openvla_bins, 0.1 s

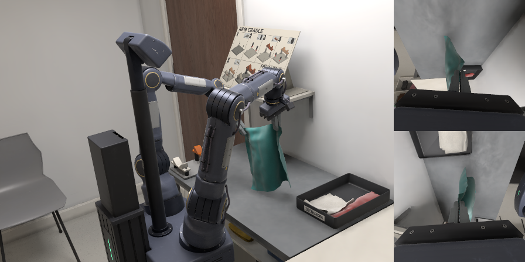R 301 -17 1638, 19 75 64, -79 51 -35, 2. L 198 4 1821, 57 82 0, 72 -51 47, 2. Base. Camera 913, -11 -93 -35

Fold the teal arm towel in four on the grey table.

128 128 128 128 128 128 3 126 123 129 133 128 131 10 128 128 128
